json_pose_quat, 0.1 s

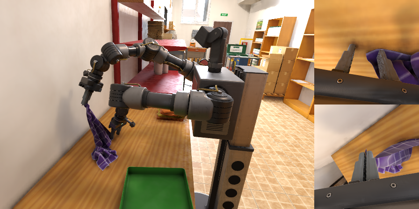R 675 97 1072, 34 28 -90, -31 -87 -39, 2. L 575 -45 816, 30 -15 -94, 38 93 -2, 45. Base. Camera 224 930 1414, 10 -93 -36, -99 -12 4
{"right": {"position": [0.675, 0.097, 1.072], "rotation": [0.176, -0.956, 0.187, -0.141], "gripper": 0.002}, "left": {"position": [0.575, -0.045, 0.816], "rotation": [0.166, 0.188, 0.967, -0.044], "gripper": 0.045}, "base": [0.000, 0.000, 0.000]}

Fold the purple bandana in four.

{"right": {"position": [0.675, 0.096, 1.072], "rotation": [0.177, -0.956, 0.187, -0.141], "gripper": 0.000}, "left": {"position": [0.574, -0.046, 0.812], "rotation": [0.166, 0.188, 0.968, -0.021], "gripper": 0.044}, "base": [0.000, 0.000, -0.001]}
